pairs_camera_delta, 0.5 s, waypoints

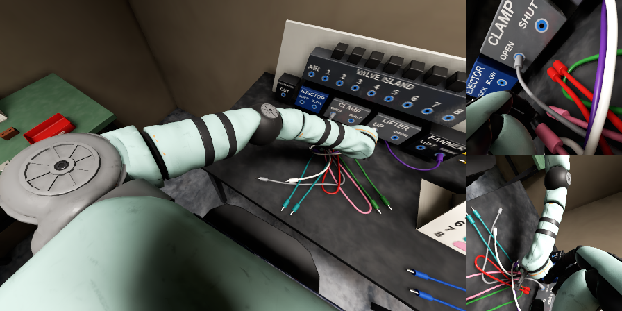R 407 45 238, 28 24 93, -72 -59 37, 13, tips 14 22 90, 14 58 91, 5 36 62. L 338 -45 622, -15 41 90, -18 88 -44, 9, tips 14 -24 91, 15 -55 91, 5 -36 62. Base. Head 30 56. Camera 539, -5 -49 -87

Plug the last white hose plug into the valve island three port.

R: position x=+0 y=+0 z=+0 grip=-1 thumb thumb_x=+0 thumb_y=+0 thumb_z=+0 index index_x=+0 index_y=+0 index_z=+0 middle middle_x=+0 middle_y=+0 middle_z=+0 | L: position x=-1 y=+2 z=+3 rotation rx=+0.5 ry=+0.1 rz=+0.1 grip=+1 thumb thumb_x=+0 thumb_y=+1 thumb_z=-1 index index_x=+0 index_y=+0 index_z=+0 middle middle_x=+0 middle_y=+0 middle_z=-1 | base forward=+0 left=+0 turn_left=+0.0
